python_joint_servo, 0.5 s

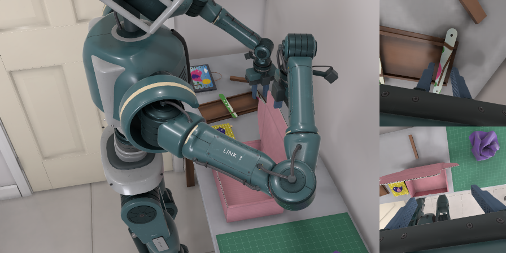R joints 83 51 -58 121 -79 115 -108, 362 -207 386, 0 0 -100, 0 -100 0, 110. L joints 71 42 -105 73 84 -59 128, 501 296 31, 0 0 -100, 100 7 0, 34. Torso joints 503. Base. Camera -36 -935 1141, 15 71 -69, 97 -23 -3
right.servo_j([1.451, 0.883, -1.009, 2.120, -1.382, 2.008, -1.883])
right.gripper.move(0.110)
left.servo_j([1.236, 0.741, -1.833, 1.269, 1.461, -1.032, 2.229])
left.gripper.move(0.034)
torso.move(0.503)
base.move(0.000, 0.000, 0.000)

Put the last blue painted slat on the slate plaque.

left.servo_j([1.220, 0.729, -1.831, 1.247, 1.459, -1.020, 2.220])
